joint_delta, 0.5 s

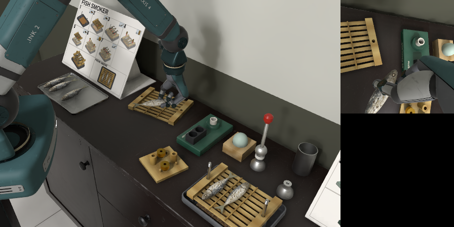R joints -28 34 104 41 33, 454 249 973, -60 5 -80, 80 -6 -60, 0, tips 52 42 119, 20 50 122, 5 40 64. Torso joints 708. Base. Camera 343 -625 1597, 12 79 -60, 99 -15 1

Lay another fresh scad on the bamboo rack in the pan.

R591466541496743500t491506501i500497499m500500500 B500500500
